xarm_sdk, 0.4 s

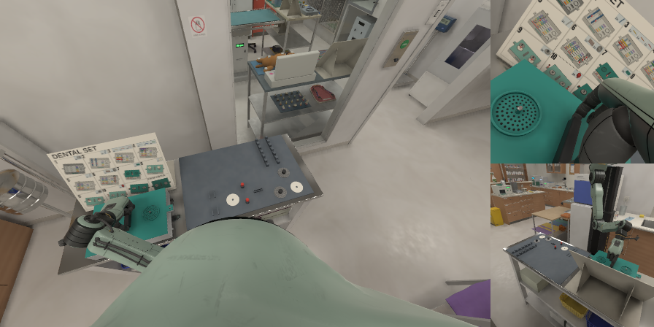R 404 461 948, 1 -1 -100, 99 17 0, 49, tips 19 11 149, 20 103 150, 8 54 76, -14 52 68. Base. Camera 102 -7 1699, 57 -6 -82, -11 -99 0
arm.set_servo_cartesian([404.0, 461.0, 947.5, 179.8, 0.5, 99.7])
arm.set_gripper_position(359)
arm.move_thumb(19.2, 10.5, 148.7)
arm.move_index(19.8, 103.0, 150.1)
arm.move_middle(8.2, 53.6, 75.8)
arm.move_ring(-13.6, 52.1, 67.7)
base.move(0.0, 0.0, 0.0)

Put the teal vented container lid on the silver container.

arm.set_servo_cartesian([404.1, 461.2, 945.9, 179.7, 0.4, 99.7])
arm.set_gripper_position(335)
arm.move_thumb(18.9, 10.5, 148.7)
arm.move_index(19.3, 103.6, 150.6)
arm.move_middle(8.2, 53.6, 75.7)
arm.move_ring(-13.6, 52.2, 67.8)
